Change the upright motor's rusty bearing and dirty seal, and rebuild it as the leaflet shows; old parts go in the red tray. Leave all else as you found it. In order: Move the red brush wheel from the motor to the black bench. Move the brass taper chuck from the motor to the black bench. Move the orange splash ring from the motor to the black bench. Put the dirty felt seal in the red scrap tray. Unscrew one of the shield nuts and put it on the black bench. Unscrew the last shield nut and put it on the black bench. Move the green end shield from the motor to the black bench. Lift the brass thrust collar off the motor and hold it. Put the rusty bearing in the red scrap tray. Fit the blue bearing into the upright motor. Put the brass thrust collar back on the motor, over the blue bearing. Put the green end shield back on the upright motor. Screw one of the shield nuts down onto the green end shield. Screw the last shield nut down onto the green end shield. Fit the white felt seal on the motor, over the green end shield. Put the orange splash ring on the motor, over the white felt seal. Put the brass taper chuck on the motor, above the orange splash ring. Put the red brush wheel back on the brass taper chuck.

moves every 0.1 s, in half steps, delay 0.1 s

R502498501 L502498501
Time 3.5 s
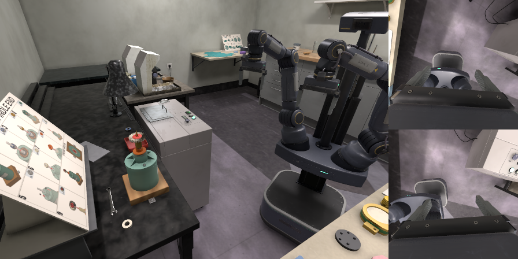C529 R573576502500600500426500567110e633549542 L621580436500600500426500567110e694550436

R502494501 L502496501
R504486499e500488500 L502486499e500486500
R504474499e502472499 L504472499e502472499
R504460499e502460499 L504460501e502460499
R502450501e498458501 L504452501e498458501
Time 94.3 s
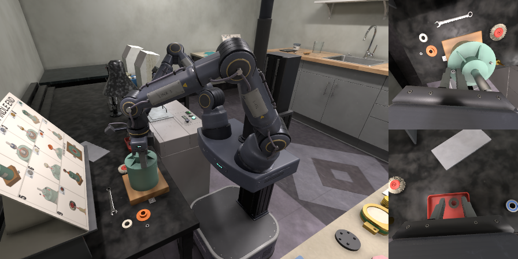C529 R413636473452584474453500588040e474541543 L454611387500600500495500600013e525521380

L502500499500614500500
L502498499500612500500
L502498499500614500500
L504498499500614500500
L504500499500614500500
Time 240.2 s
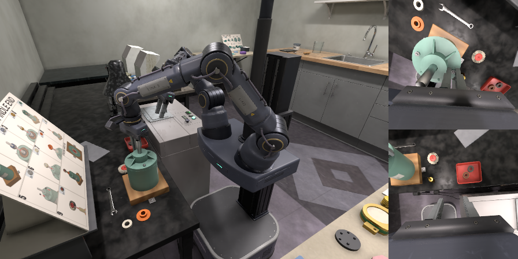C529 R456601469467593482453500588048e485548556 L443611407500600500429501571009e515525396

L502498499502614499500e494512460
L502498499502614499500
L502498499500614500500
L502498499501614502500
L502498499500614500500
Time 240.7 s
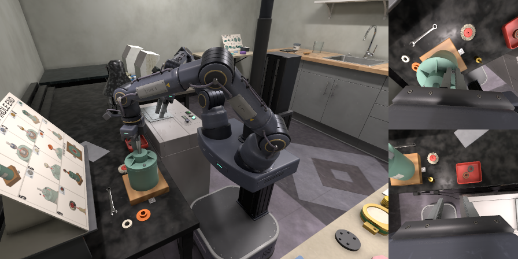C529 R456601469467593482453500588048e485548557 L443611407500600500526500597009e514527387

L502498499500612500500
L502498499500614500500
L502498499502614499500
L502498499502614499500
L502498499501614502500
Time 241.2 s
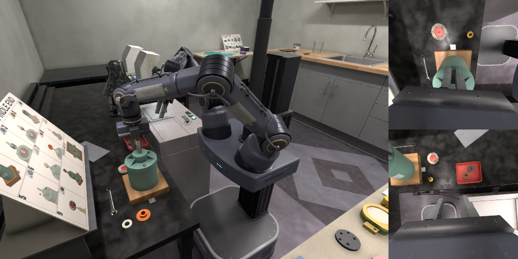C529 R456601469467593482453500588048e485548557 L443611407501600500597499526009e513531380

L502498499501612502500
L502498499500614500500
L502498499500612500500
L502498499502602499500
L502498499502590499514
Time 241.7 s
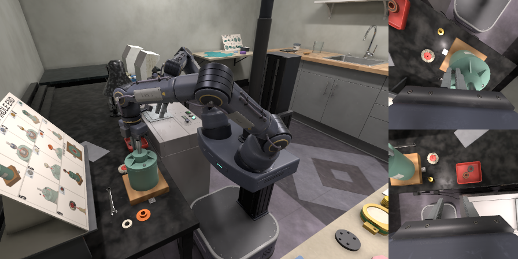C529 R456601469467593482453500588048e485548557 L443611407500600499573500431009e512535374

L502498499501554502504
hold
L504500499500502500500
hold
hold
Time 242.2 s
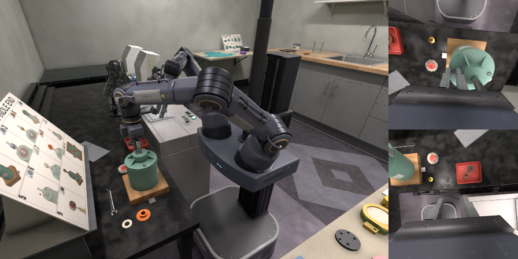C529 R456601469467593482453500588048e485548557 L443611407500600500546500411013e511537372

L502498499500494500500
L502498499500464500500
L502498499500430500500
L502498499500404500500e504490514
L502498499500394500500
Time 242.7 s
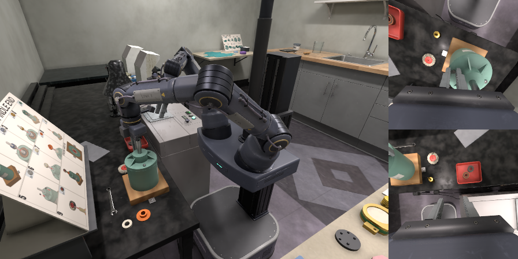C529 R456601469467593482453500588048e485548557 L443611407500600500574500433013e512535373

L504500499500390500500
L507500504500386500500
L505498503499384502500
L502496499501384502500
L501498498501386502500
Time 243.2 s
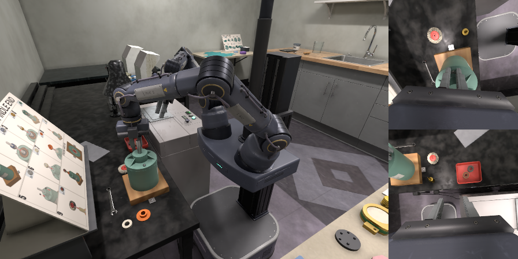C529 R456601469467593482453500588048e485548557 L443611408500600500596500528013e513531379

L502500499500384500500
L502498501500386500500
L502498499500388500500
L503498497500384500500
L504498499500386500500
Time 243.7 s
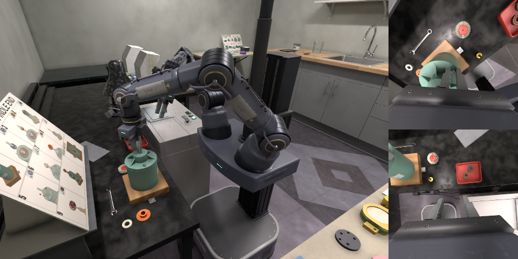C529 R456601469467593482453500588048e485548556 L443611407500600500524500597013e514528386

L502498499500388500500
L506498500500386500500
L504498499500386500500
L502500499500388500500
L502500499500386500500
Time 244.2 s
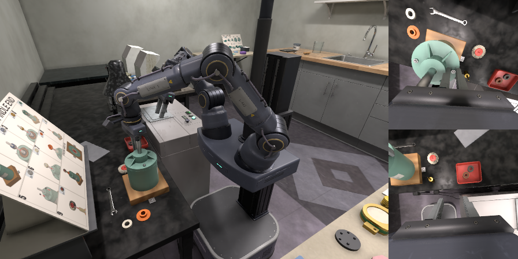C529 R456601469467593482453500588048e485548556 L443611407500600500428500569013e515525394

L502498499500388500500e502496524
L507498502500384500500
L505498503499382502500
L502500499501384502500
L501500498500388500500
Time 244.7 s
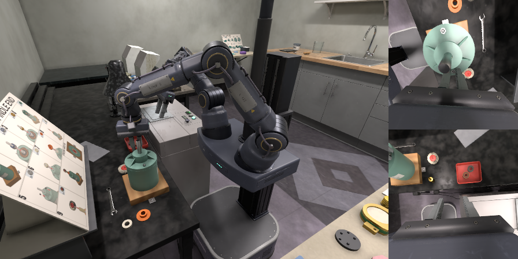C529 R456601469467593482453500588048e485548556 L443611408500600500407500463013e516524404

L504500499500398500500
L502498501500414500500
L502498499500446500500
L501498498500480500500
hold
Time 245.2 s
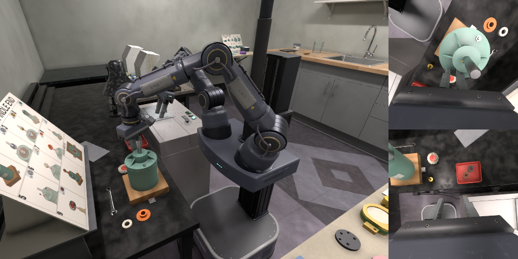C529 R456601469467593482453500588048e485548556 L443611407500600500447500415013e516524409

L502498499501500502487
hold
hold
hold
hold
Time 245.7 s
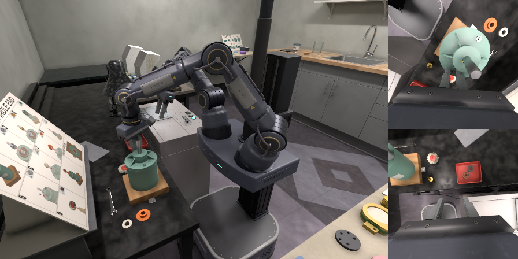C529 R456601469467593482453500588048e485548556 L443611408500600500447500415010e516524409

hold
hold
hold
L504498499500536500500
L504500499500574500500
L504500499500596500500
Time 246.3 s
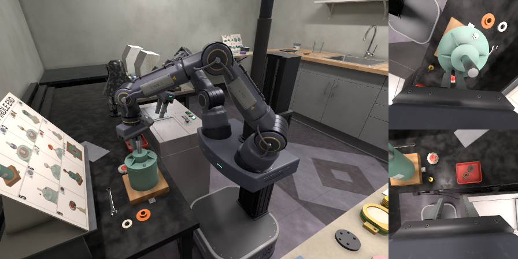C529 R456601469467593482453500588048e485548556 L443611408500600500427500432009e516523407

L503500497500606500500
L503500497500614500500
L501500498500612500500
L501500498500612500500
L501500498500612500500
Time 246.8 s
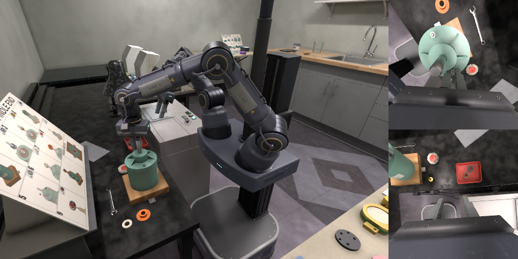C529 R456601469467593482453500588048e485548556 L443611408500600500401500516009e516524400

L501500498500616500500
L501498498501616502500
L501498498501614502500
L501498498500612500500
L501498498500614500500
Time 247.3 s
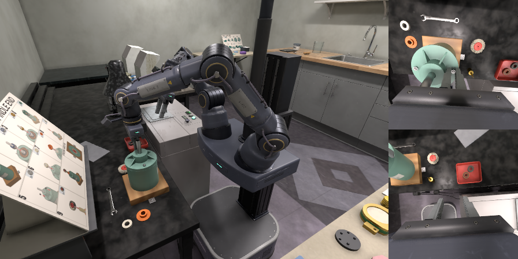C529 R456601469467593482453500588048e485548556 L443611408500600500464500593009e515525392

L500498500500614500500
L500498500501616502500
L500498500501612502500
L500498500500612500500
L500498500500614500500
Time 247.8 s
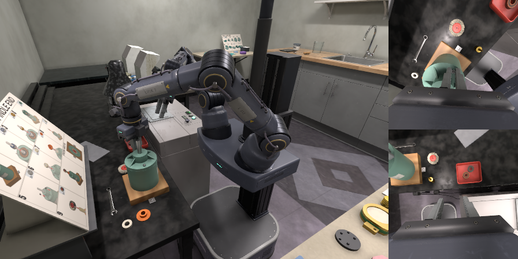C529 R456601469467593482453500588048e485548556 L443611407500600500562500578009e514528384

L500498500502614501500
L502498499502614501500
L502498499500614500500e492520469
L502498501500614500500
L502498501500616500500
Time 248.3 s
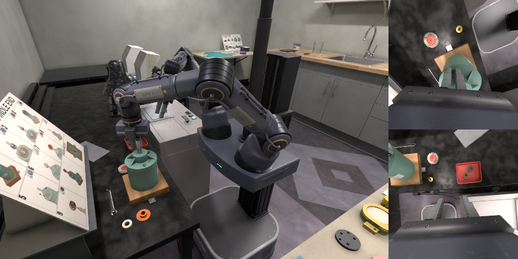C529 R456601469467593482453500588048e485548557 L443611407500600499599500486009e513532377

L502498501502612499500
L502498501502604499500
L502498501500588500514
L502498499501554502504
hold
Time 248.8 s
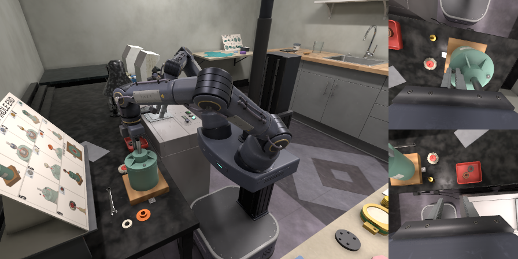C529 R456601469467593482453500588048e485548557 L443611407500600499550499413009e511537372

hold
hold
hold
L504500499500494500500
L504500499500466500500
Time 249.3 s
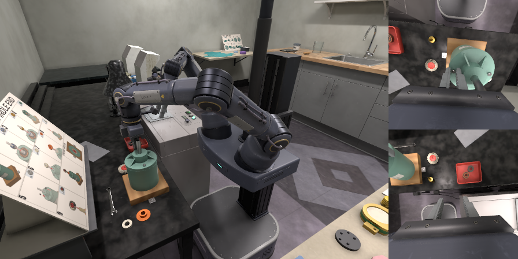C529 R456601469467593482453500588048e485548557 L443611407500600500547500412013e511537371

L502498501500432500500
L502498499500404500500
L502498499500390500500
L504498499500386500500
L507498502502386499500
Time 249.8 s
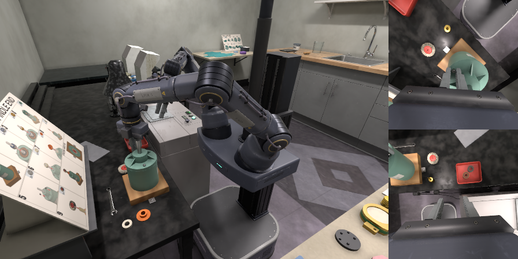C529 R456601469467593482453500588048e485548557 L442611407500600499594500466012e512534375

L504498501501384502500
L502498499500386500500
L502500499500386500500
L502498499500388500500e503490520
L502498499500386500500
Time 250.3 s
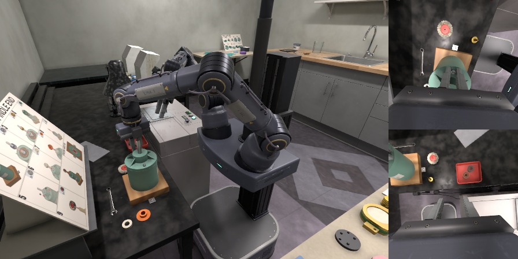C529 R456601469467593482453500588048e485548557 L443611408500600500569500573013e514529383

L502498499500388500500
L502498499500388500500
L504498499500386500500
L504498499500386500500
L506500498500388500500
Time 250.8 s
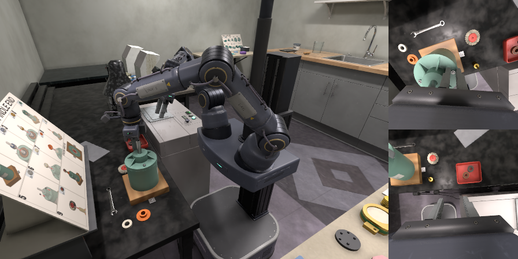C529 R456601469467593482453500588048e485548556 L443611407500600500482500598013e515526388

L502498499500386500500
L502498499500386500500
L502500499500386500500
L502500499500388500500
L506500500500386500500
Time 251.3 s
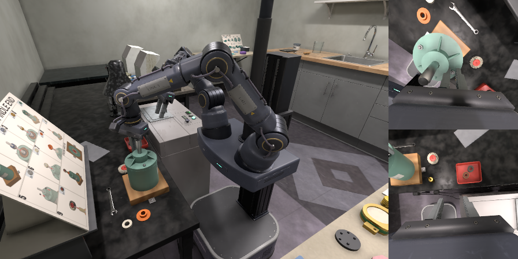C529 R456601469467593482453500588048e485548556 L443611407501600500403500524013e515524399

L504498499498386501500
L502498499500384500500
L502498499500388500500
L502498499500396500500
L502498499500412500500
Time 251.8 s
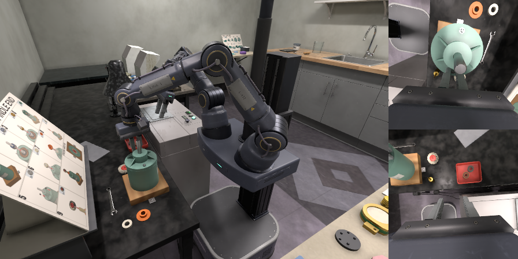C529 R456601469467593482453500588048e485547556 L443611407501600500422500437013e516524406

L502498499501446502500
hold
hold
L503500497500500500487
hold
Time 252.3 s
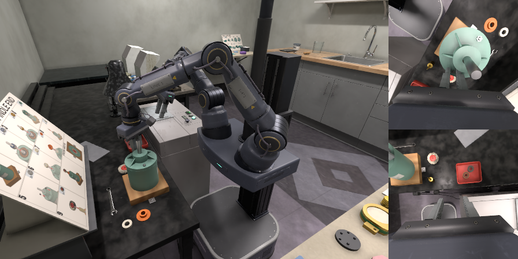C529 R456601469467593482453500588048e485547556 L443611408500600500447500415013e516523410

hold
L502498499
hold
hold
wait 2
L502498499498526501500
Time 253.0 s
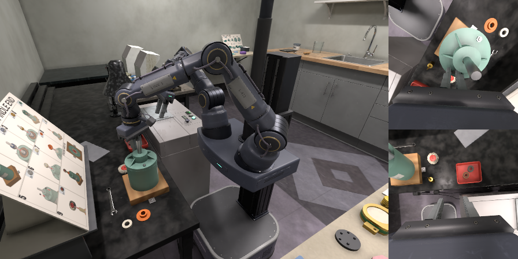C529 R456601469467593482453500588048e485548556 L443611407500600501447501415010e516524410

L502498499498556501500
L502498499500584500500
L502498499502600499500
L502498499502610499500
L502498499500614500500
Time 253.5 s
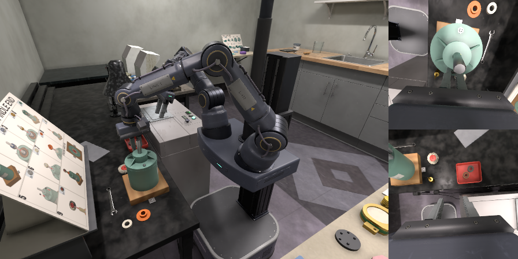C529 R456601469467593482453500588048e485548556 L443611407500600500406500466010e516524403

L502498499501612502500
L502498499502614499500
L502498499502614499500e496510460
L502498499500614500500
L502498499501612502500
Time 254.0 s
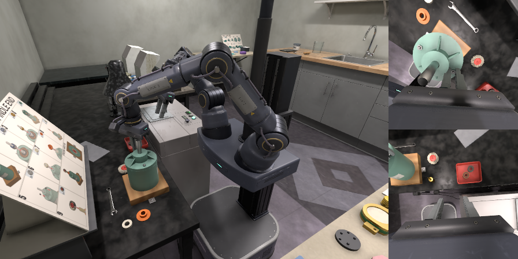C529 R456601469467593482453500588048e485548556 L443611408501600500417500556009e515525396

L502498499501612502500
L502498499500614500500
L502498499500616500500
L502498499500612500500
L502498499500612500500
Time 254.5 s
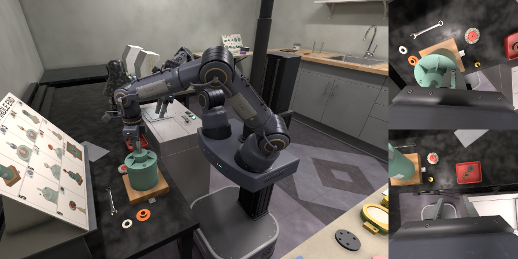C529 R456601469467593482453500588048e485548556 L443611407500600500507500600009e515527387

L502498499500614500500
L502498499502614499500
L502498499502614499500
L502498499500614500500
L502498499501614502500
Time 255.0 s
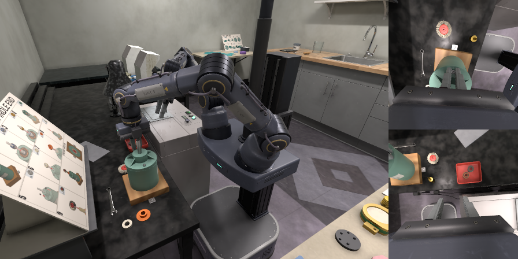C529 R456601469467593482453500588048e485548557 L443611407500600500594500535009e513531379

L502498499500614500500
L502498499500612500500
L502498499500612500500
L502498499502594501500e493520475
L502498499502574499500
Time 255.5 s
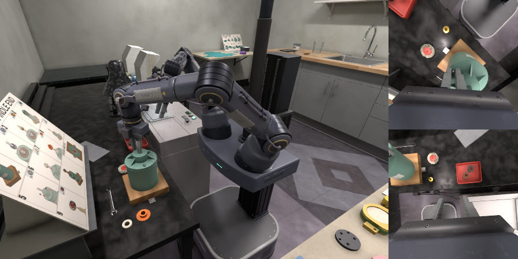C529 R456601469467593482453500588048e485548557 L443611407500600499585499447010e512535375

L502498499500540500500
hold
hold
L502498501500500500515
L502498501500500500504
hold
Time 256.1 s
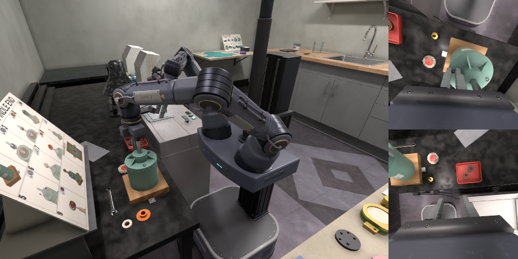C529 R456601469467593482453500588048e485548557 L443611407500600500562500421010e511537372

hold
hold
L503500497
hold
hold
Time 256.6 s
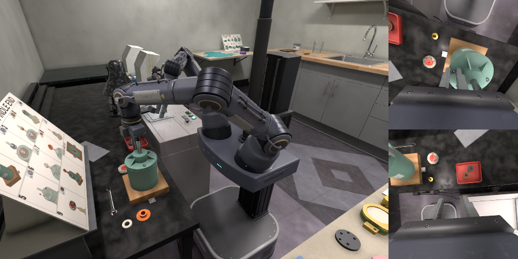C529 R456601469467593482453500588048e485548557 L443611408500600500562500421014e511537372

hold
L502476499
L502456499
L499448504501502502500
L492460510500500500534
L480478518502490499500
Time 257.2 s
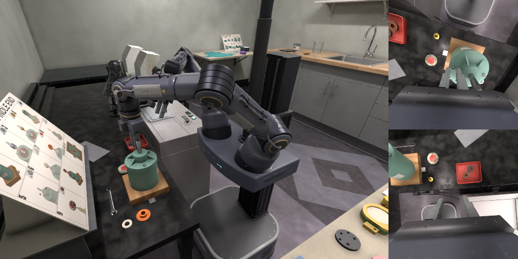C529 R456601469467593482453500588048e485548557 L443604408500600500561500421014e512535373

L468496521501478498500
L461504516501470498500
L458506507502466499500
L464502489502464499500
L472498472502464499500
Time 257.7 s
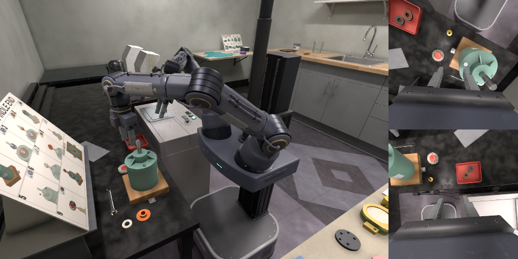C529 R456601469467593482453500588048e485548556 L434603412501600501576500435048e505539380

L482496463502464499500
L489496457504462499500
L495494456504462499500
L500496454504462499500
L503498456504460499500
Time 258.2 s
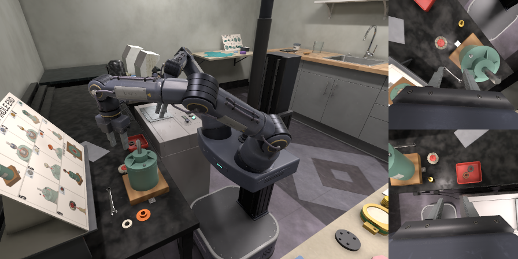C529 R456601469467593482453500588048e485548556 L429602403502600505593500464048e503542380

L505500457502462499500
L505502457502462499500
L508502459504462501500
L508502461504462501500
L509504463504462499500
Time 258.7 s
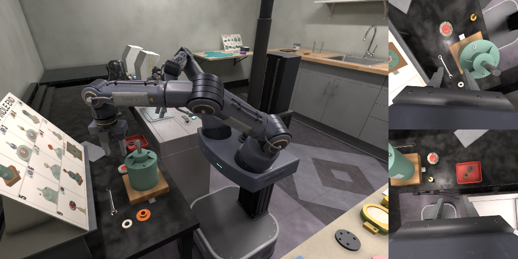C529 R456601469467593482453500588048e485548557 L429603391500600508600500499048e507541374

L508506461502462499500
L511508462502462501500
L511510464502462501500
L511510464502462501500
L509512464502462501500
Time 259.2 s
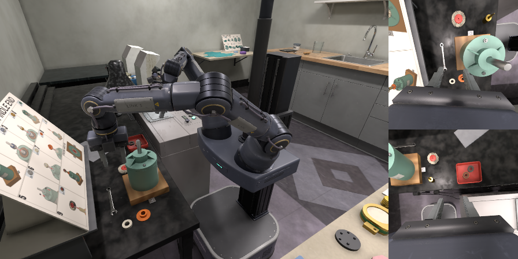C529 R456601469467593482453500588048e485548557 L431605381496599510594500534048e511539368

L512514466502462501500e517498477
L510514468502462501500
L512516468503462503500
L512518468503462503500
L512520468502462501500
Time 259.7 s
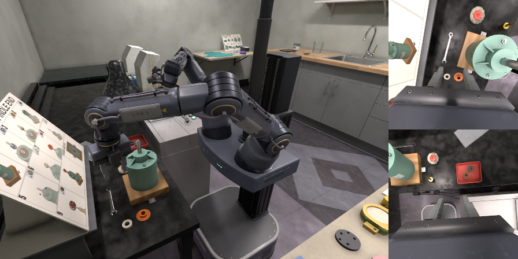C529 R456601469467593482453500588048e485548557 L434609373491599510576500565048e516537363

L511522470502462501500
L511522472501462502500
L511522472501462502500
L511526472501462502500
L513528472501462504500
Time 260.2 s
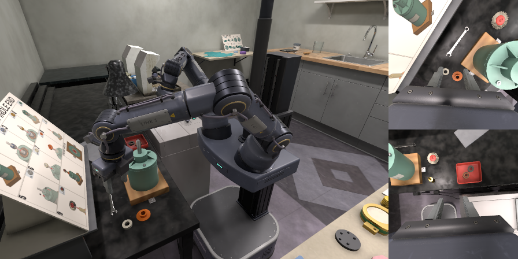C529 R456601469467593482453500588048e485548557 L436615365486599508549500587048e520536361

L514530476501462504500
L514532476501462504500
L512534476501462502500
L512538476501462502500
L511540480501462504500
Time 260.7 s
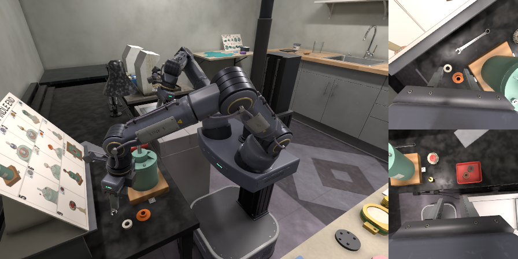C529 R456601469467593482453500588048e485548557 L439624358482598503516500599048e522534361

L512540482501466504500
L511538485499472502500
L509534487498484501500
L508528492500494500500
L507518494
